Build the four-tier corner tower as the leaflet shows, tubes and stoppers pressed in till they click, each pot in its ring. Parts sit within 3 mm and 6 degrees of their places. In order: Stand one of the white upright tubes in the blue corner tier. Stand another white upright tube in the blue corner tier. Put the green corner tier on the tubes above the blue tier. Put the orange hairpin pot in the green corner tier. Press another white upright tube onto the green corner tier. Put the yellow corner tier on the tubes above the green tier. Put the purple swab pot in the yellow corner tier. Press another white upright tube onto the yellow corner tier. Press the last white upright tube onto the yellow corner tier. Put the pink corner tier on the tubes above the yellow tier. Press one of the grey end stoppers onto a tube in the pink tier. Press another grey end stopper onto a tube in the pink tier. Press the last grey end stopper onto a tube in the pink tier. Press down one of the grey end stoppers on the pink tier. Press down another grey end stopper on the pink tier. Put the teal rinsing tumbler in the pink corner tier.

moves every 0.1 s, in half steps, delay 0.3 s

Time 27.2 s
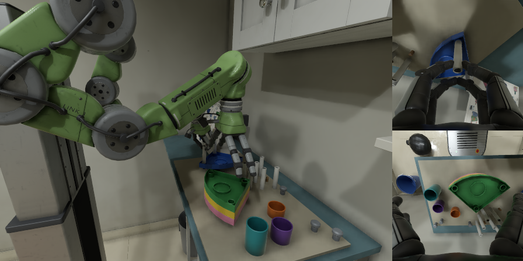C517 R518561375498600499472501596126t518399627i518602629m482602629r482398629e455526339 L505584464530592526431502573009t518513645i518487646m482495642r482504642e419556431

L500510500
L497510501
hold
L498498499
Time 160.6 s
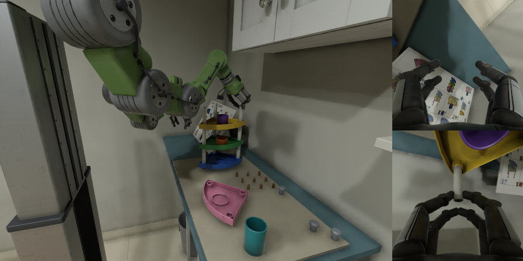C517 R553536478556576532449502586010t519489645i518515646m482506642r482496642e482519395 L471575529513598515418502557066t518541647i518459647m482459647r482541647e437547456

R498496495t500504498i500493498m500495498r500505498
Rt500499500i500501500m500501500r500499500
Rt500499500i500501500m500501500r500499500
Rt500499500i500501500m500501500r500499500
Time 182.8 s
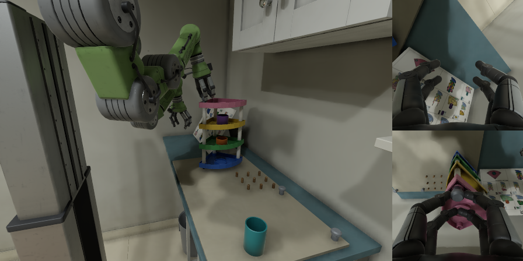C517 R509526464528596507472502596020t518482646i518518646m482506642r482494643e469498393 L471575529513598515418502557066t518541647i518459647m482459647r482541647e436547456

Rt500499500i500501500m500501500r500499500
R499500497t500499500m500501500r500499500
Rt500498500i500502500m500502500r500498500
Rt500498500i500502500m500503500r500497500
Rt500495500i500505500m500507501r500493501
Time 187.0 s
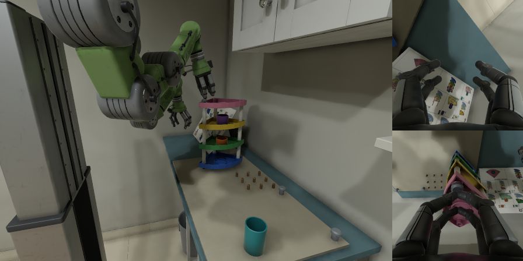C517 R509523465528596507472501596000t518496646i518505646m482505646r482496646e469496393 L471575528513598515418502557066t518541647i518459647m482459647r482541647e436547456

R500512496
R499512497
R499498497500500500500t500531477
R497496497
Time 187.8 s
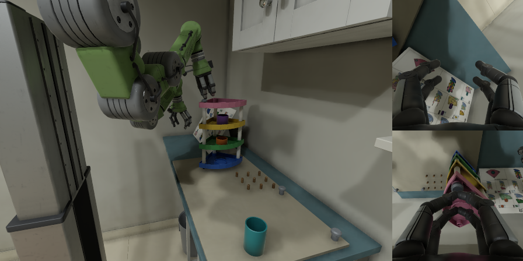C517 R509523465528596507472501596000t518496646i518505646m482505646r482496646e469496393 L471575529513598515418502557066t518541647i518459647m482459647r482541647e437547456

R496494494
R498490495
R502482490500502500500
R510478478499504497500t500531478i500457464m500457464r500543463
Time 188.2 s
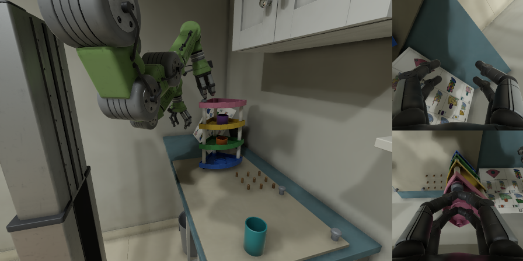C517 R509523465528596507472501596000t518496646i518505646m482505646r482496646e469496393 L471575529513598515418502557066t518541647i518459647m482459647r482541647e436547456

R524484453500504496500t500520486i500469477m500469477r500531477
R537500431500504494500t500496498i500497495m500497495r500502495
R550518414499506491500t500479501i500520500m500520500r500480500
R561532407499508491500t500479502i500523502m500522502r500477501
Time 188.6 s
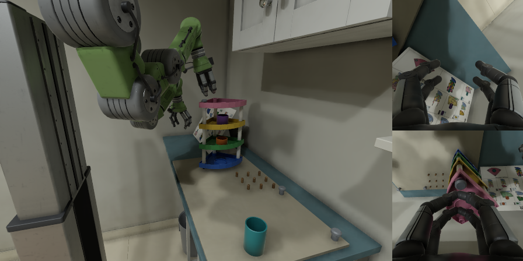C517 R511520462529595506474502596000t518496646i518505646m482505646r482496646e469494392 L471575529513598515418502557066t518541647i518459647m482459647r482541647e436547456

R566540410498508493500t500483502m500520503
R566544416498508493500r500490501
R566546422497508490500
R566548422497508490500
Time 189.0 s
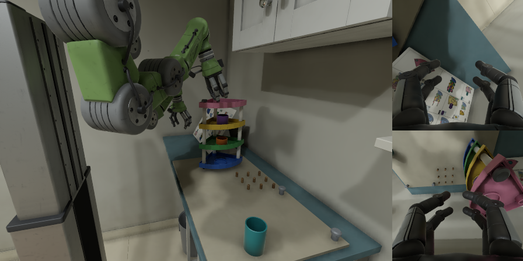C517 R524525442535594506478502598033t518474647i518524646m482524647r482476646e471504378 L471575528513598515418502557066t518541647i518459647m482459647r482541647e436547456

R561550424499508491500
R557554429499508491500
R557558428499508491500
R561562424500508489500
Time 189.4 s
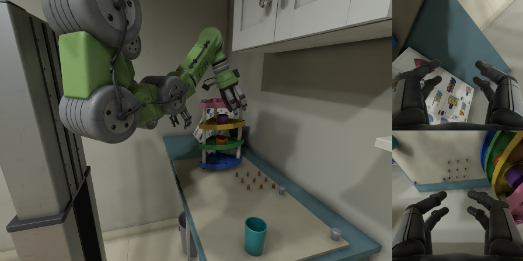C517 R536533428540592503483504598038t518472647i518527647m482527647r482473647e472512371 L471575529513598515418502557066t518541647i518459647m482459647r482541647e437547456

R562562425502508490500
R561560429502508490500
R562558432499508491500
R562556432499508491500
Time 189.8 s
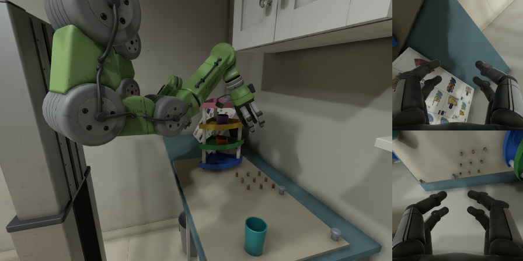C517 R548546414546589501489505599039t518472647i518527647m482527647r482473647e472523362 L471575529513598515418502557066t518541647i518459647m482459647r482541647e436547456

R561556433502506490500
R559558435502506490500
R558560430502506490500
R560560426502506490500
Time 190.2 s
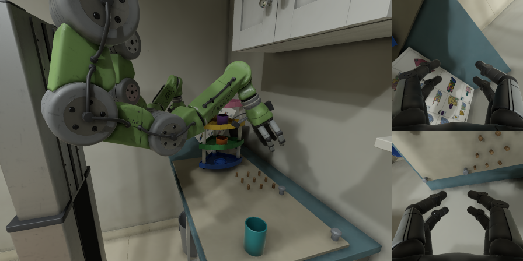C517 R562558399551586498494505600039t518472647i518527647m482527647r482473647e473531355 L471575529513598515418502557066t518541647i518459647m482459647r482541647e437547456

R560558426502506490500
R559556428502508490500
R558556430502508490500
R557556429502506490500
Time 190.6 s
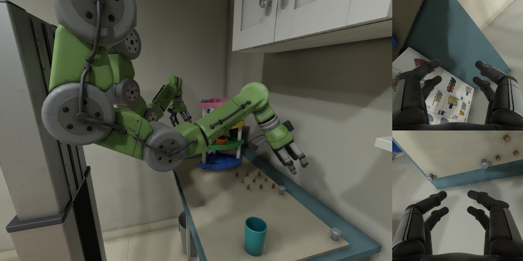C517 R575570385556583497499504600039t518472647i518527647m482527647r482473647e473538350 L471575529513598515418502557066t518541647i518459647m482459647r482541647e436547456

R557556428500506487500
R553556428502506488500
R543556437501504492500
R534550449500504494500
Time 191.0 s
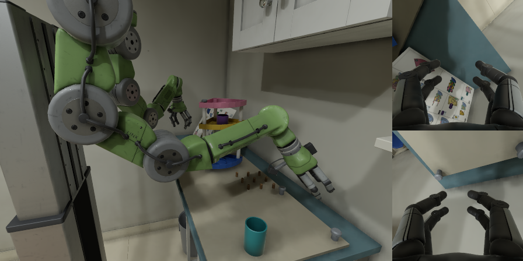C517 R589584368562579494505503600039t518472647i518527647m482528647r482473647e476543346 L471575529513598515418502557066t518541647i518459647m482459647r482541647e436547456

R523542466500502494500
R513534482
R504524491
R500512496500500500500
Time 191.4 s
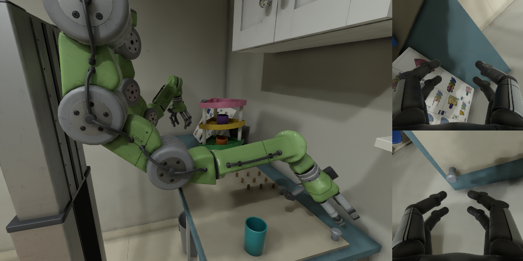C517 R596593358564576493508502600039t518472647i518527647m482528647r482473647e478545344 L471575528513598515418502557066t518541647i518459647m482459647r482541647e436547456

R499504497
hold
hold
hold
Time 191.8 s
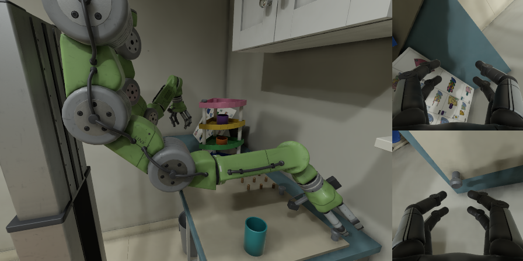C517 R597598356565575493508502600039t518472647i518527647m482528647r482473647e479546344 L471575528513598515418502557066t518541647i518459647m482459647r482541647e436547456

hold
hold
R497500501
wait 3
R500512496
R500524496
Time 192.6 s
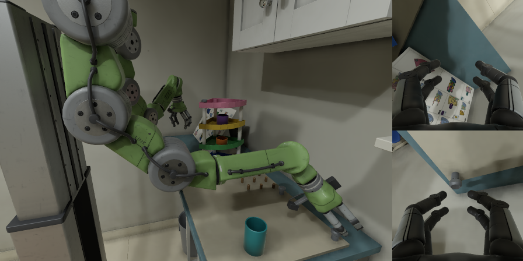C517 R597598357565576493508502600039t518472647i518527647m482528647r482473647e479546344 L471575528513598515418502557066t518541647i518459647m482459647r482541647e436547456

R500526496
R499518497t500503500i500497500m500497500r500503500
R497512497t500509500i500491500m500491500r500508500
R498508495t500502499i500497499m500497499r500502499
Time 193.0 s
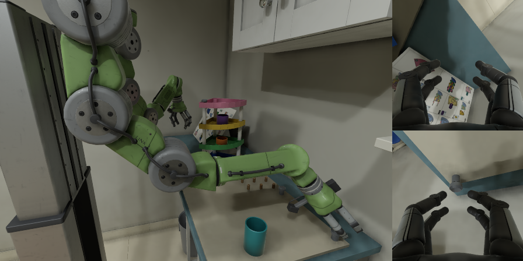C517 R597601356565576493508502600039t518472647i518527647m482528647r482473647e479546344 L471575528513598515418502557066t518541647i518459647m482459647r482541647e436547456

Rt500506498i500491498m500491498r500508498
Rt500504500i500496500m500496500r500504500
Rt500503501r500503501
Rt500497501i500502501m500497501r500502501
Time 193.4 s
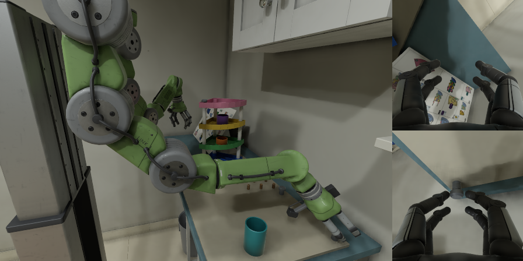C517 R597604356565576493508502600027t518478647i518522647m482522647r482478646e480546344 L471575528513598515418502557066t518541647i518459647m482459647r482541647e436547456

Rm500496500r500504500
R498498499r500505500
R498494499t500507498i500492498m500495498r500505498
R497484501t500512497i500485495m500490496r500509496
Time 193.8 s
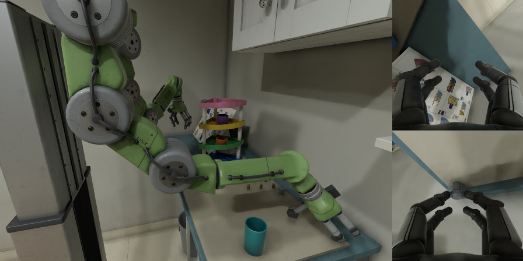C517 R597604356565575493508502600025t518478647i518520647m482517647r482482646e480547344 L471575528513598515418502557066t518541647i518459647m482459647r482541647e436547456

R497472501500498500500t500504500i500495500m500500501r500500501
R494458511500496500500t500502499i500495498m500498500r500502500
R484452526500496500500t500506497i500489496m500494498r500506498
R474444546500494500500t500511496i500483493m500487494r500514494
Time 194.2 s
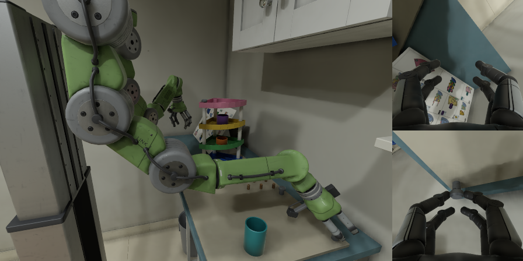C517 R597602356565576493508502600021t518481646i518518646m482510644r482489644e479546344 L471575528513598515418502557066t518541647i518459647m482459647r482541647e436547456

R470436562500492500500t500511496i500485494r500511495
R468434573500492500500t500512496i500484494r500509496e490482515
R467438582500492500500r500508497
R464440585500490500500
